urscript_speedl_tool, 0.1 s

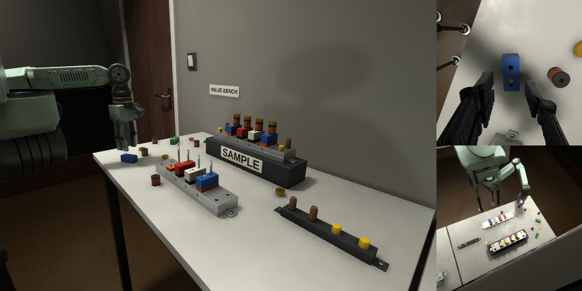R -333 252 765, 0 100 -1, 38 1 92, 40. Base. Camera 1175, 0 32 95, 100 -1 0

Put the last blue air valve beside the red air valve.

speedl(in_tool([0.005, 0.006, 0.033, 0.01, 0.00, -0.05]), a=5)
rq_move(170)
set_base([0.000, 0.000, 0.00])
